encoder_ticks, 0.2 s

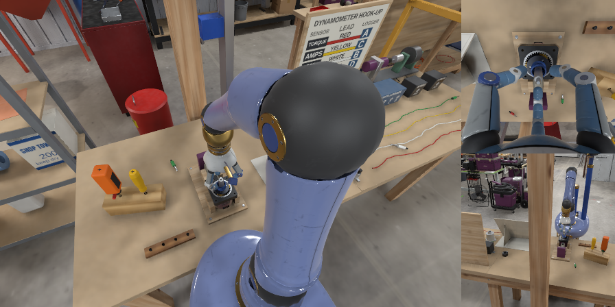R joints 5 2 5 132 0 46 -60, 368 0 159, 0 0 -100, 50 87 0, 43, tips 0 -29 146, 26 15 147, -25 14 147. Torso joints 593. Base. Camera 11 121 733, 59 -25 -77, -39 -92 0
2105,2073,2106,3547,2044,2572,1365,43,0,-29,146,26,15,147,-25,14,147,593,0,0,2048

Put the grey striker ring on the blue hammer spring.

2106,2043,2104,3516,2048,2633,1360,46,0,-32,146,28,16,147,-28,16,147,593,0,0,2048
